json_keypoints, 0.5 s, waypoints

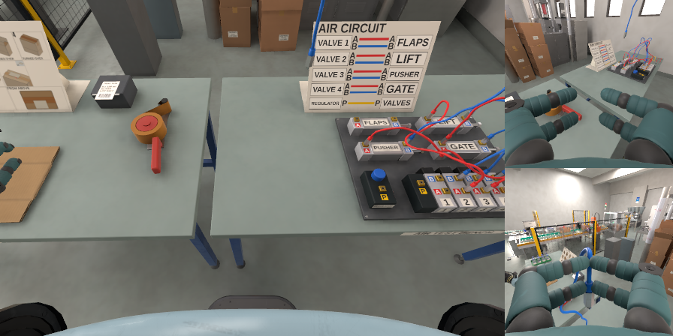R 518 -172 1619, 60 80 -6, 80 -60 1, 0, tips 19 -7 109, 19 8 109, -19 10 107, -19 -10 108. L 375 401 1164, 67 -71 -21, -73 -68 1, 26, tips 19 21 109, 19 -21 109, -19 -21 109, -19 21 109. Base. Head 0 57. Camera 123 1 1478, 54 0 -84, 0 -100 0
{"right": {"points": [445.9, -267.4, 1625.5, 510.0, -165.7, 1618.5, 526.0, -177.7, 1618.6], "thumb": [18.6, -6.6, 108.7], "index": [18.6, 8.1, 108.8], "middle": [-18.6, 10.2, 107.4], "ring": [-18.6, -10.3, 107.7]}, "left": {"points": [294.4, 486.6, 1189.3, 357.6, 385.0, 1164.3, 391.4, 416.7, 1164.0], "thumb": [18.6, 21.1, 109.2], "index": [18.6, -21.5, 109.2], "middle": [-18.6, -21.2, 108.7], "ring": [-18.6, 21.2, 109.0]}, "base": [0.0, 0.0, 0.000], "head": [0.000, 0.997]}

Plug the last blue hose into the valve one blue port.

{"right": {"points": [445.5, -267.4, 1625.6, 509.6, -165.6, 1618.7, 525.6, -177.7, 1618.9], "thumb": [18.6, 2.5, 101.1], "index": [18.6, -5.6, 97.9], "middle": [-18.6, -1.6, 98.7], "ring": [-18.6, 1.9, 98.6]}, "left": {"points": [293.9, 486.6, 1189.6, 357.0, 385.0, 1164.4, 391.0, 416.9, 1164.2], "thumb": [18.6, 21.7, 109.2], "index": [18.6, -22.4, 108.9], "middle": [-18.6, -21.0, 108.7], "ring": [-18.6, 21.6, 109.0]}, "base": [-5.4, 14.9, 0.000], "head": [-0.002, 0.996]}
